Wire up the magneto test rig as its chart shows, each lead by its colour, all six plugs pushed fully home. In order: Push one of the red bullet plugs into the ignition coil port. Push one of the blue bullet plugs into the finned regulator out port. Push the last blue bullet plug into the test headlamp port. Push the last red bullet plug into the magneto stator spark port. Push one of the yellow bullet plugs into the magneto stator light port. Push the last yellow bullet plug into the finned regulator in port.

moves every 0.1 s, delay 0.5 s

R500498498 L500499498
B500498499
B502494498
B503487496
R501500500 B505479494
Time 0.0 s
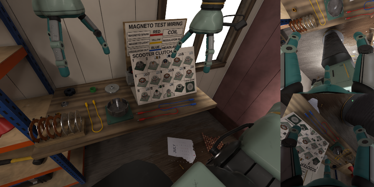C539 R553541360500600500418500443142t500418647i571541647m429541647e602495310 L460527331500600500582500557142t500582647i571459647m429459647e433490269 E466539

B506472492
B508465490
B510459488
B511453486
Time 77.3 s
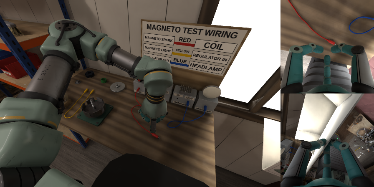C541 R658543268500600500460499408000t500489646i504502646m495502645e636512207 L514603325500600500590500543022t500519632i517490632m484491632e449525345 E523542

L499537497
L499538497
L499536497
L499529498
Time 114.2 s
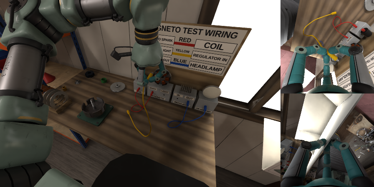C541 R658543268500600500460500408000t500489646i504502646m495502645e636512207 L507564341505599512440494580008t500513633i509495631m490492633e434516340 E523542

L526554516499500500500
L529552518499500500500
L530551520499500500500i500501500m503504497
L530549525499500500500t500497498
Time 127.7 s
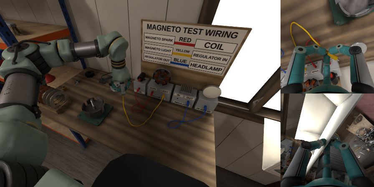C541 R658542268500600500460500408000t500489646i504502646m495502645e636512207 L482594364500600502404499528009t500513632i510494630m489492632e416538339 E523542

L550505453501516499500m502503499
L556510465501516499500
L559517479500516499500
L559523498500515499500
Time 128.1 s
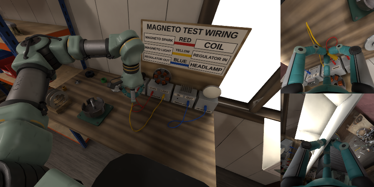C541 R658542268500600500460499408000t500489646i504502646m495502645e636512207 L497590347499600502410498544009t500513632i510494630m489492632e427535343 E523542

L557528514500515499500
L553530527501514499500
L549532535501514499500
L544532540501513499500i499501500
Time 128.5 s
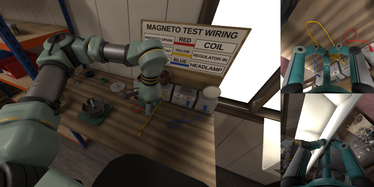C541 R658543268500600500460500408000t500489646i504502646m495502645e636512207 L515593334500600504420498560010t500513633i511494631m489492633e446535347 E523542

L539532542501512499500t500498498i499501499m503503497
L531529542501509499500t500497498i498501499m504504497
L523524540502506499500t500496498i498501499
L515516534
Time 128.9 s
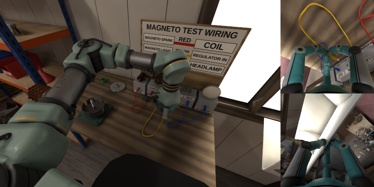C541 R658543268500600500460500408000t500489646i504502646m495502645e636512207 L533603341501600503430498572010t500513633i511494631m489492633e463540348 E523542

L510509526
L505503516
hold
hold
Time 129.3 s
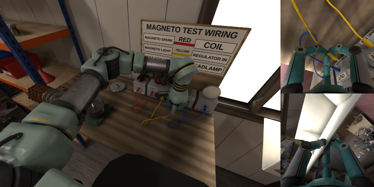C541 R658543268500600500460500408000t500489646i504502646m495502645e636512207 L545613354501600503439498579009t500513632i510494630m490492632e474546346 E523542

hold
hold
hold
hold
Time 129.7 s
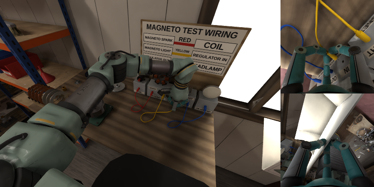C541 R658543268500600500460500408000t500489646i504502646m495502645e636512207 L548616361502600504440497580008t500513632i509494631m490492632e477548345 E523542

L498498499
hold
hold
L498498500
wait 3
L499499502
L500500505
L501500507
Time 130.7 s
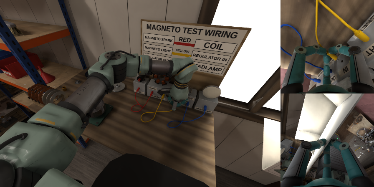C541 R658543268500600500460500408000t500489646i504502646m495502645e636512207 L548616361502600505440497580008t500513633i509494631m490492632e477548346 E523542

L501500507
L501499506
L501498504
L501495502
L501491501
L501488500501500499500
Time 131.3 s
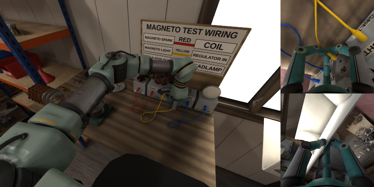C541 R658543268500600500460500408000t500489646i504502646m495502645e636512207 L548616363502600505440497580008t500513633i509494631m490492632e478548345 E523542

L501487500502500499500
L500489500
L500492501
Lt500495497i498502499m505505496
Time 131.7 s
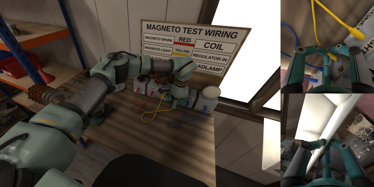C541 R658543268500600500460500408000t500489646i504502646m495502645e636512207 L549616364502600505440497580009t500513633i510494631m490492633e479548345 E523542

hold
hold
Lt500492494i494504497m508507493
Lt500489492i490506494m512510490
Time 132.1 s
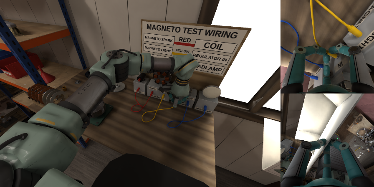C541 R658543268500600500460500408000t500489646i504502646m495502645e636512207 L549613364502600506440497580009t500513634i510494630m490491633e479546345 E523542

L500497502t500488492i489507493m513511489
L500496503t500488491
L501496505m513511488
L501497506502500499500t500487491i489507493m513511488
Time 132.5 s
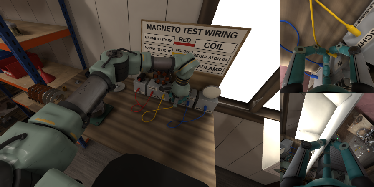C541 R658543268500600500460500408000t500489646i504502646m495502645e636512207 L550612364502600506440497580009t500513634i510494630m490491633e479546345 E523542

L502497507503500498500
L502498508505500497500
L503497509507501497500
L503498507507501497500
L502497507507501497500
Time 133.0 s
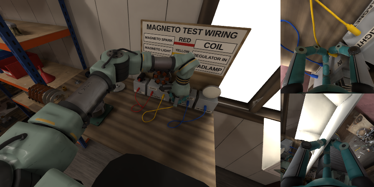C541 R658543268500600500460500408000t500489646i504502646m495502645e636512207 L550612365502600505440497580006t500513634i508495630m494491632e480546345 E523542

L500496507
L500496508
hold
hold
